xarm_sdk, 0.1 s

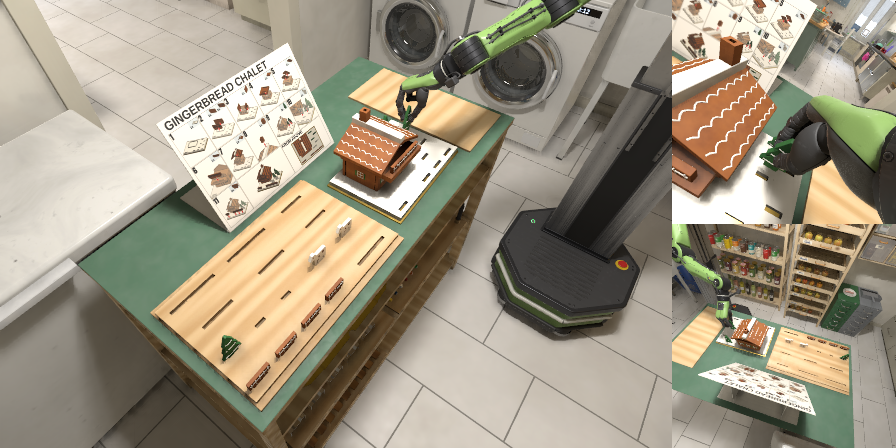R 493 -564 120, 15 -1 -99, 11 -99 3, 3, tips 15 38 125, 24 57 125, 6 56 126, -10 43 56. Base. Camera 1348 -130 836, -48 -39 -78, -62 78 -1
arm.set_servo_cartesian([492.6, -564.3, 119.5, 178.2, -8.5, 6.7])
arm.set_gripper_position(30)
arm.move_thumb(15.3, 37.8, 124.8)
arm.move_index(23.6, 56.9, 125.1)
arm.move_middle(5.8, 55.5, 125.6)
arm.move_ring(-10.0, 43.4, 55.8)
base.move(0.0, 0.0, 0.0)

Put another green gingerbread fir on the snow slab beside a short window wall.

arm.set_servo_cartesian([493.4, -563.8, 94.1, 178.1, -8.5, 6.7])
arm.set_gripper_position(0)
arm.move_thumb(16.0, 48.9, 121.0)
arm.move_index(22.7, 52.2, 123.4)
arm.move_middle(5.8, 48.7, 122.2)
arm.move_ring(-10.0, 43.5, 55.8)
base.move(-0.2, 0.0, 0.0)
